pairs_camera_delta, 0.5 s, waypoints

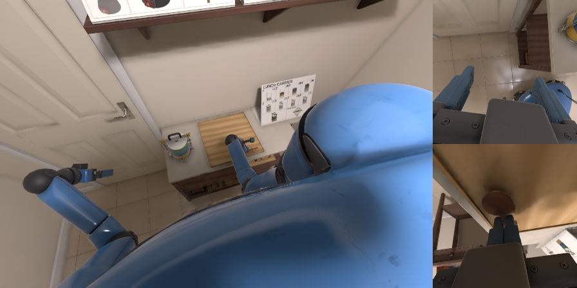R 208 40 1013, 55 26 80, -30 -83 47, 6. L -536 131 682, -1 8 100, 100 -1 1, 94. Base. Camera 935, 0 -50 -87

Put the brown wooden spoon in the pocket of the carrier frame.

R: position x=-9 y=-10 z=-21 rotation rx=+0.5 ry=-0.8 rz=+1.6 grip=-6 | L: position x=+0 y=+0 z=+0 | base forward=+0 left=+0 turn_left=+0.0
